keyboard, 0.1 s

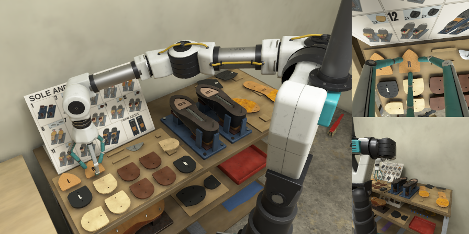R -299 794 710, 0 100 0, 100 0 1, 49, tips 0 -31 199, 27 16 199, -27 15 199. Base. Camera 823, 0 62 78, 100 0 0

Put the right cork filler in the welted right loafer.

> d2 r2 w1 x15 thumb 0 1 0 index -2 -1 -1 middle 1 -1 -1
